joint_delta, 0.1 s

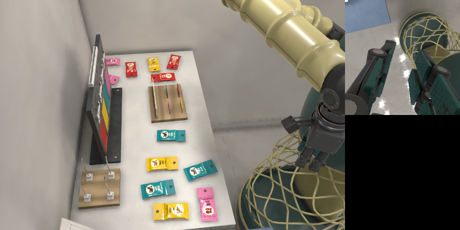R joints 123 10 90 111 131 86 -42, 430 189 404, -13 -5 -99, -63 -77 12, 30. Torso joints 605. Base. Camera 836 439 951, -19 -63 -75, -96 28 0

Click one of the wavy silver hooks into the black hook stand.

R497545448501507495580500 B500500500
